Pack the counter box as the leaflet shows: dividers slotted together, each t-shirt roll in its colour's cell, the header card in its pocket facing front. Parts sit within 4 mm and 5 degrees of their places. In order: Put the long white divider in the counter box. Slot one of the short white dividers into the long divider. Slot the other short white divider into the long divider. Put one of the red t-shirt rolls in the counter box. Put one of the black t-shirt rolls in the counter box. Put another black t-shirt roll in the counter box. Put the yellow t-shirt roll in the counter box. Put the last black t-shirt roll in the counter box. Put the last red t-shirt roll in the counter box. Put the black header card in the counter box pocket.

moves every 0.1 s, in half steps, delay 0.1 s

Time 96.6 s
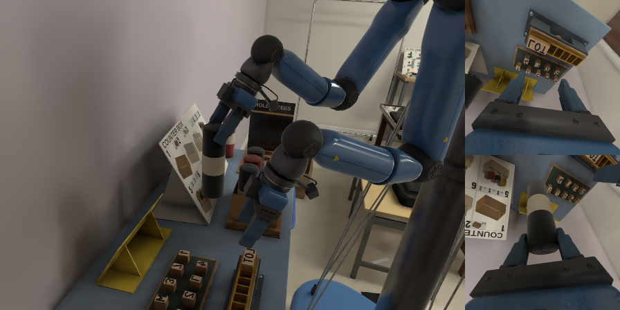C526 R495568425451585479539500408056e584551477 L514605380461592498504500400068e611570407

R546456576500492500500
R551474583500494500500
R553484582500494500500
R558488579500492500500
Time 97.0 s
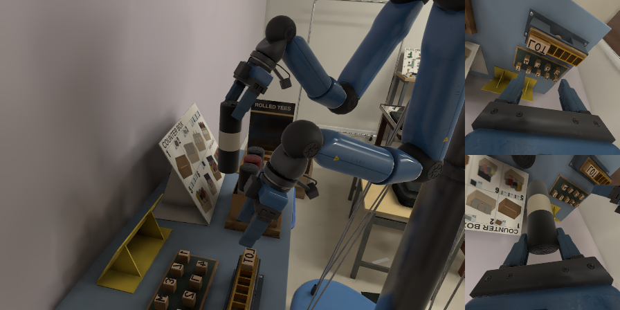C526 R505560442453585476544500410056e589557484 L514605380461592498504500400068e611570407

R565490574500492500500
R571490566502494499500
R576490556502494499500
R579494540500494500500
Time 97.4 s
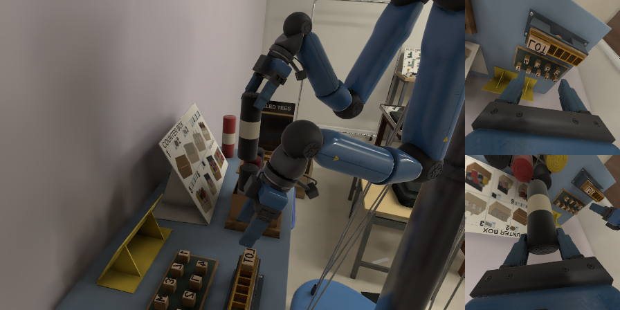C526 R519557457454585474549500413056e598563493 L514605380461592498504500400068e611570407

R579502524500494500500
R567520513
R552542507499496498500
R535558506499496498500
